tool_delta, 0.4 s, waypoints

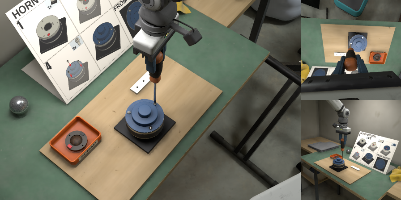R 16 762 587, 0 100 0, -52 0 -85, 29. Camera 1014, 1 84 54, 100 -1 0

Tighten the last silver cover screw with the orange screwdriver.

R500502500500500387471
